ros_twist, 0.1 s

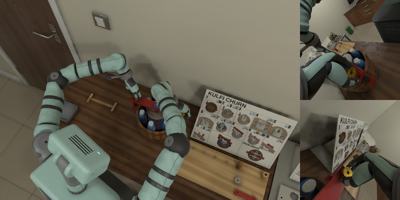R 592 -87 207, 0 0 -100, 31 -95 0, 25, tips 15 21 105, 18 59 106, 2 57 106. L 535 163 207, -1 0 -100, 14 99 0, 26, tips 13 -20 104, 18 -58 106, 3 -58 106. Base. Camera 64 -359 1352, 38 33 -86, 61 -79 -4

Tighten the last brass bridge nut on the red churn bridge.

right_twist: {linear: {x: -0.002, y: 0.003, z: -0.006}, angular: {x: -0.02, y: 0.02, z: 2.08}}
right_gripper: {position: 0.028}
right_thumb: {thumb_x: 0.000, thumb_y: 0.000, thumb_z: 0.000}
right_index: {index_x: 0.000, index_y: 0.023, index_z: 0.003}
right_middle: {middle_x: 0.000, middle_y: 0.000, middle_z: 0.000}
left_twist: {linear: {x: -0.007, y: -0.003, z: -0.003}, angular: {x: 0.02, y: -0.05, z: 1.97}}
left_gripper: {position: 0.029}
left_thumb: {thumb_x: -0.002, thumb_y: 0.021, thumb_z: 0.001}
left_index: {index_x: -0.001, index_y: -0.012, index_z: 0.003}
left_middle: {middle_x: 0.000, middle_y: 0.000, middle_z: 0.000}
cmd_vel: {linear: {x: 0.000, y: 0.000}, angular: {z: 0.00}}
